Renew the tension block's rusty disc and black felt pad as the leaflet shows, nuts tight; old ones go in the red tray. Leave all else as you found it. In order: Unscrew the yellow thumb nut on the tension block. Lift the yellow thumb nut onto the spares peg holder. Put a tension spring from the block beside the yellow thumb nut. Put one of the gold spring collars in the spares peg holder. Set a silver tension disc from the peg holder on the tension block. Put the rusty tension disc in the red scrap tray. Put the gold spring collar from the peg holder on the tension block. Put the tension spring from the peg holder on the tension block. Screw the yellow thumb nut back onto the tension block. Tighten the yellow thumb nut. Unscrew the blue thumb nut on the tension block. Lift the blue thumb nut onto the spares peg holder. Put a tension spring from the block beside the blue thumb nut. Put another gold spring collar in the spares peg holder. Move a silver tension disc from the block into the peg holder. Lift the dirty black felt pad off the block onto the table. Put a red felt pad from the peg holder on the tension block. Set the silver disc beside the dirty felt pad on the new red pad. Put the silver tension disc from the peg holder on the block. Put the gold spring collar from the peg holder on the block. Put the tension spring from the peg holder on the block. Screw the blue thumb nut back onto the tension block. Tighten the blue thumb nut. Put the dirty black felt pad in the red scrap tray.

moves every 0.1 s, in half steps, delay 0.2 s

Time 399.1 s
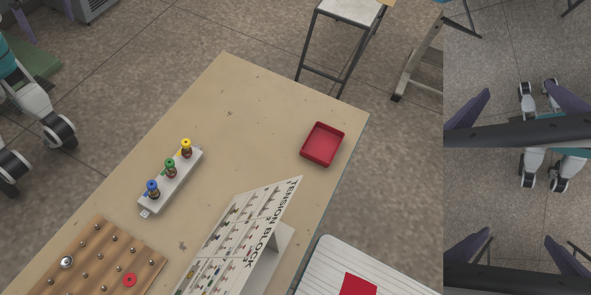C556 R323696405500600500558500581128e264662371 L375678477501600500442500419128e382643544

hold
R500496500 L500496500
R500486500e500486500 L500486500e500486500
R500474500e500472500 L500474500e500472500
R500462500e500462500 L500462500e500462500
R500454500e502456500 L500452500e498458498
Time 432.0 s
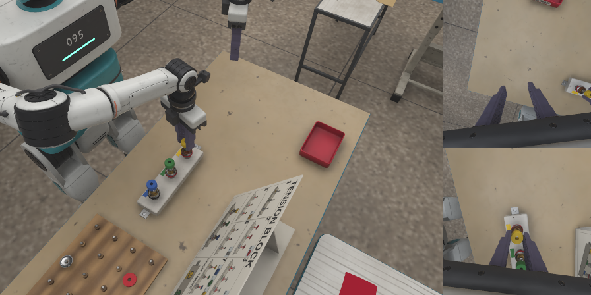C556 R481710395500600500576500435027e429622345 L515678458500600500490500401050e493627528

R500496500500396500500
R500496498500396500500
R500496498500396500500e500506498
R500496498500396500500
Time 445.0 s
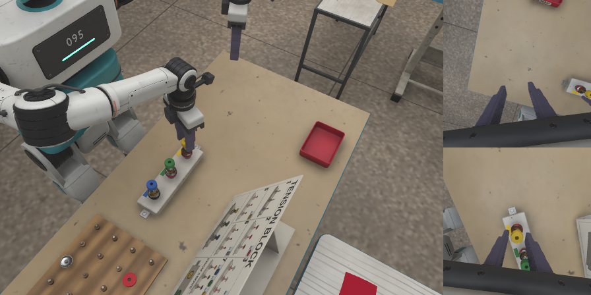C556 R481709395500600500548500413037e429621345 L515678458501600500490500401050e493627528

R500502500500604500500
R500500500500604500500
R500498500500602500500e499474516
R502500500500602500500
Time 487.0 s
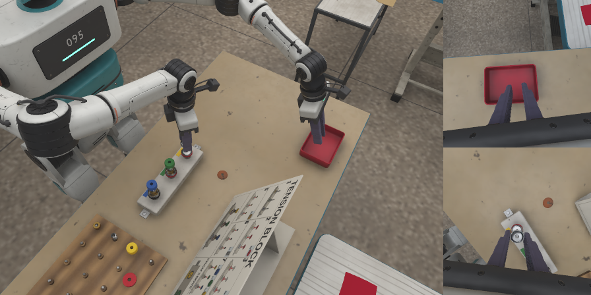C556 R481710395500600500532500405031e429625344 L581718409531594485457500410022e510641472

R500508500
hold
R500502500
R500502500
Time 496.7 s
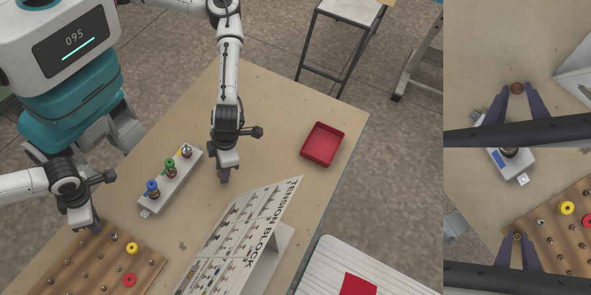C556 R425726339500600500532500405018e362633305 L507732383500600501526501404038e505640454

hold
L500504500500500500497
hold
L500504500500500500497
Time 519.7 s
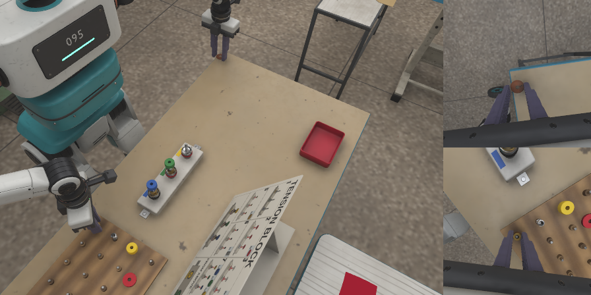C556 R425726338500600500532500405018e362632306 L504732512500600501586500449032e445651558

L495502503
L495502503
hold
L498502502
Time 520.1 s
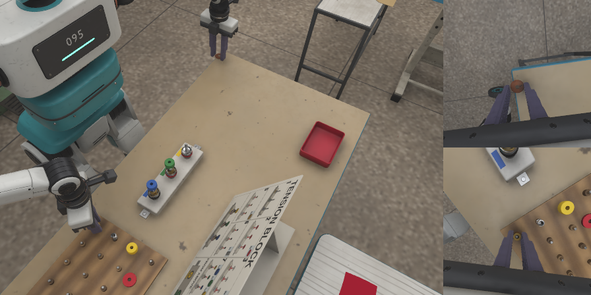C556 R425726338500600500532500405018e362632306 L503732513500600501586500449032e443651558

hold
hold
hold
L500502500500500502508
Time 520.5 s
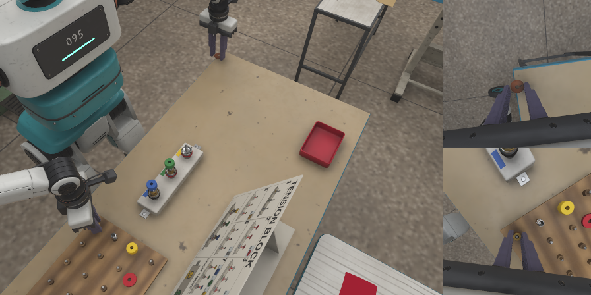C556 R425726338500600500532500405018e362632306 L502732513500600501586500449032e442651558

hold
hold
hold
hold
hold
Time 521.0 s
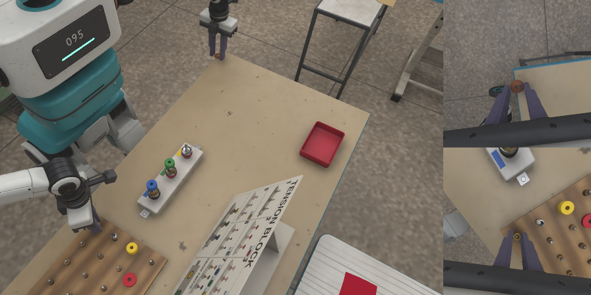C556 R425726338500600500532500405018e362632306 L502732513499600501586501449034e443651558

L502500498
L502498498
L502492498
L502482498
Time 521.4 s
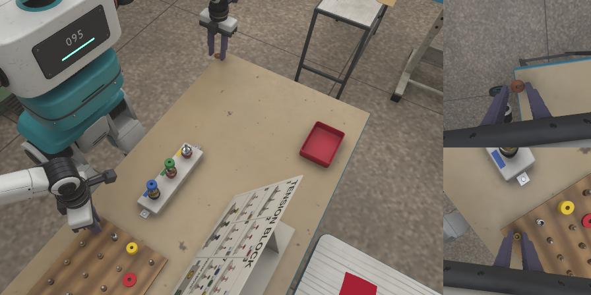C556 R424726338500600500532500405018e362632306 L502732513499600501586501449040e443651558

L503476497499502496503
L510472492494500490500e480512500
L518472485491500484495e474518498
L525476479488500479500
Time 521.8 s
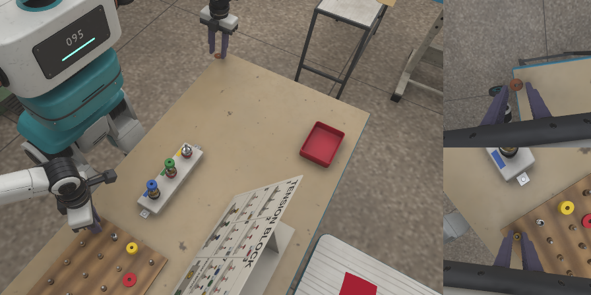C556 R425726338500600500532500405018e362632306 L502728513501600500586499449040e442651558

L530480476487500477492
L530482476485500474500
L528482475485500474497
L528482473485500474500e465526492
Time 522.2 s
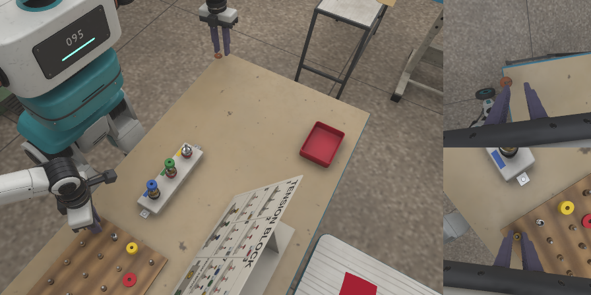C556 R425726338500600500532500405018e362632306 L507723509515598492585483450032e435655558

L528484475487500477500e469522493
L516490485493500486500e485488501
Le500458508
L500500500e508446510
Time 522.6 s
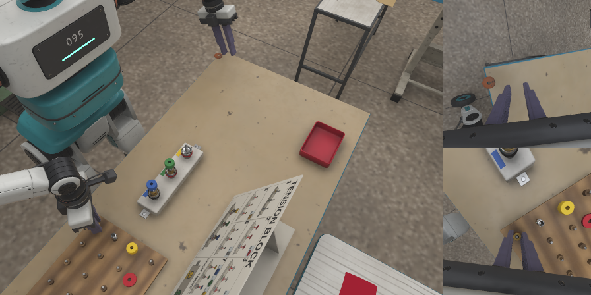C556 R425726338500600500532500405018e362632306 L514719503533592481579462453029e428659557

Le510446508
Le511446506
Le511448505
Le512448501
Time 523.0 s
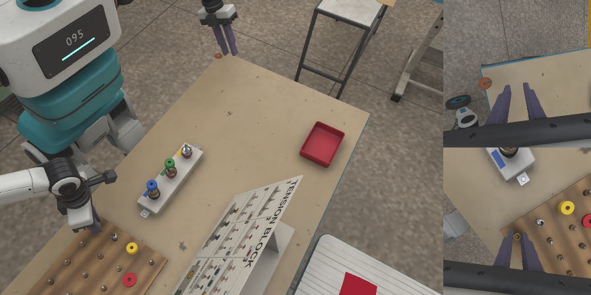C556 R425726338500600500532500405018e362632306 L514718503535592480579460453029e429649559

Le512448501
L500500500498500500497e511450498
L508496493493500492500e498462498
L515486487490500481507e478486497
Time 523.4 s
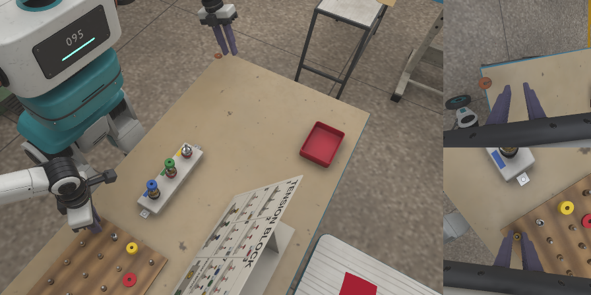C556 R425726338500600500532500405018e362632305 L514718502535592480579460453029e432637559

L511484488487500475500
L501488496485500474500
L495490503483500474500e436496492
L490490506485500474500e439488489
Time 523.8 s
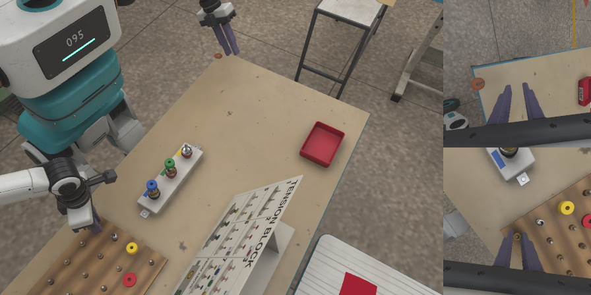C556 R425726338500600500532500405018e362632306 L516716500545585474573448456026e428633559

L489490506485500474500e448486486
L487490503485502476500e466474488
L489490504485502476500e516428491
L492492510489498477500e557408492
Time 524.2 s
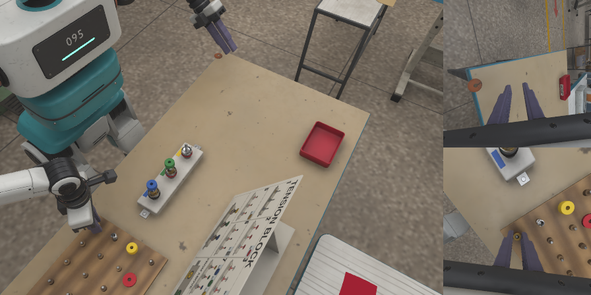C556 R425726338500600500532500405018e362632306 L514714501561571465561430464026e414631556

L490490508488498479500e557434492
L490486510487498477500e540472496
L486488507483502474500e530496503
L486490509483502474500e529510506
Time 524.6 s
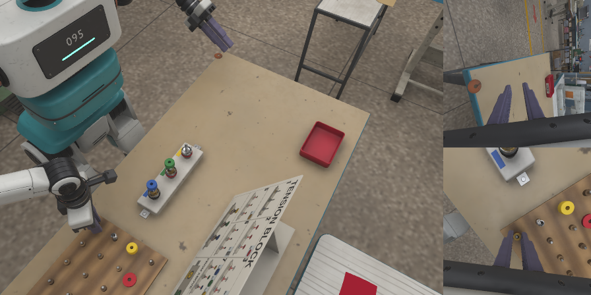C556 R425726338500600500532500405018e362632306 L512712503572556459548417471026e422616554

L483494513487500477500e531514507
L475506521489500483500e535516508
L472516527492500488500e531520509
L469520528496500491500e519526508
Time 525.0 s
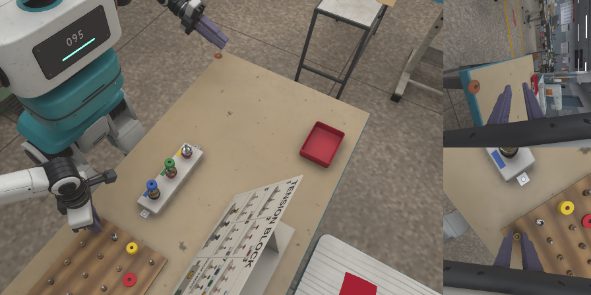C556 R425726338500600500532500405018e362632306 L508710505580537453532407481026e428617555

L474518523497502493500e551516503
L482514518497502495500e631510490
L484516515497498497500e650522480
L486518515499496496500e598536485
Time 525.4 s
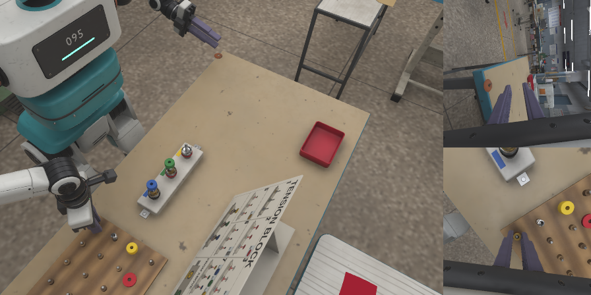C556 R424726338500600500532500405018e362632306 L502713511582528451524404485026e436621557

L484516519497498493500e577550484
L476518525495500493503e590570475
L476528523496500491500
L484534517492498488495
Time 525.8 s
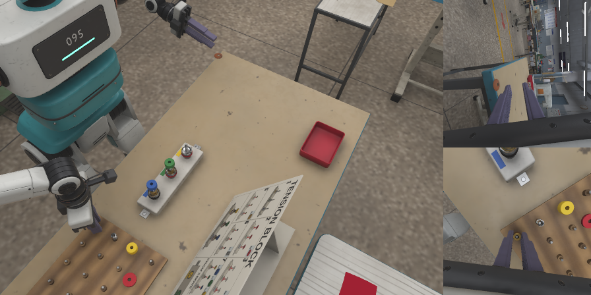C556 R424726338500600500532500405018e362632306 L498717515583525451521403487026e462628553

L490534508493498486500e544606467
L496528501492498488500e510574484
L500524500494498490491e488548499
L502524500494498490500e481538504
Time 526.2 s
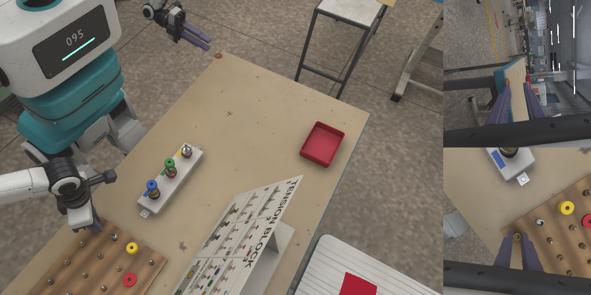C556 R425726338500600500532500405018e362632306 L494724519585516449514401492029e476650545

L509522496494500489500e481538502
L513518495496500491500e486528499
L514512493495498493500e492520498
L510506492497498495500
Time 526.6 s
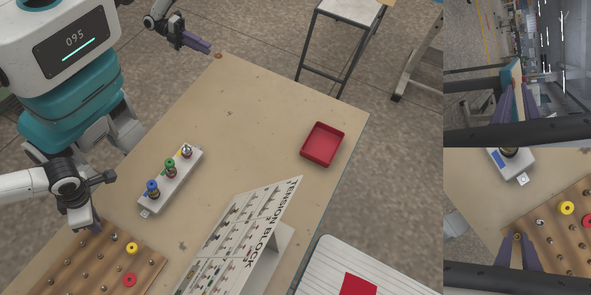C556 R425726338500600500532500405018e362632306 L495729519586506449505400497020e473659545

L508504493498500498500
L505502497498500498500
L502502498
hold
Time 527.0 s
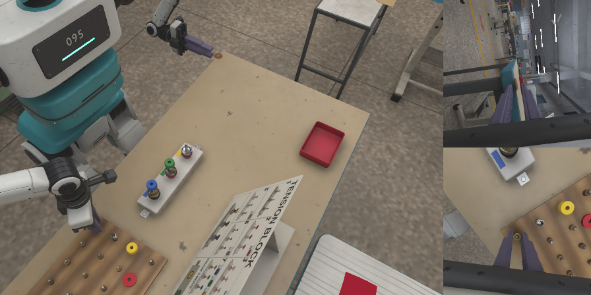C556 R425726338500600500532500405018e362632306 L497730517586501449501400499020e472663545

hold
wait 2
L502500498500500500503
L505500497
L507498495
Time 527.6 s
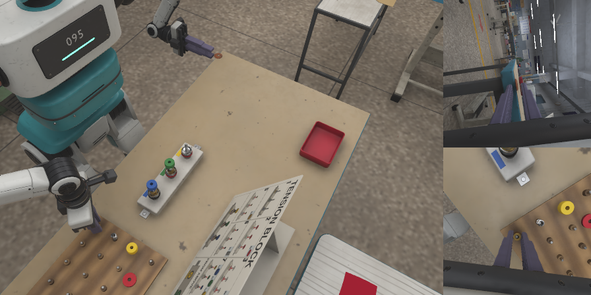C556 R425726338500600500532500405018e362632306 L497731517586500450500400500020e472663545

L510498494
L510500494500500500493
L509502496
L511500496
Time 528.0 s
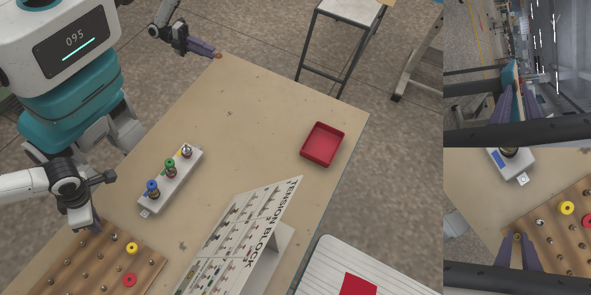C556 R425726338500600500532500405018e362632306 L499730516586500450500400500023e472663545

L511500496
L507500495
L505500497
hold
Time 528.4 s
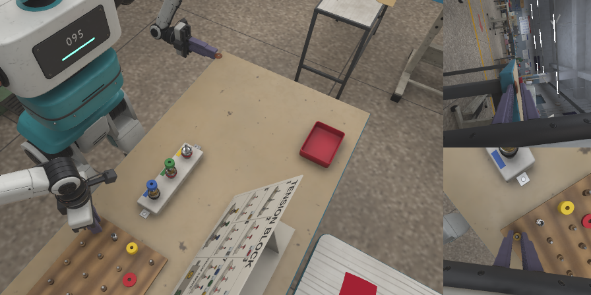C556 R425726338500600500532500405018e362632306 L501730515586500450500400500016e473662544

hold
L500500498500500500484
hold
hold
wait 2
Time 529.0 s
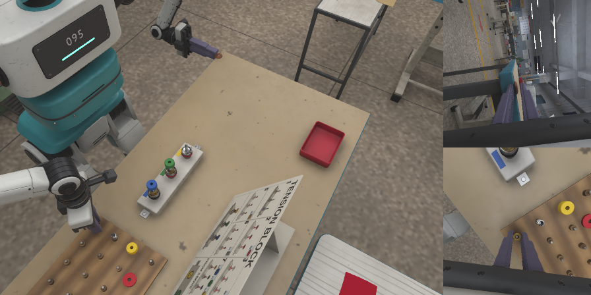C556 R425726338500600500532500405018e362632306 L502730515586500450500400500016e473662544

hold
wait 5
L502498500
L502494498
L500492498
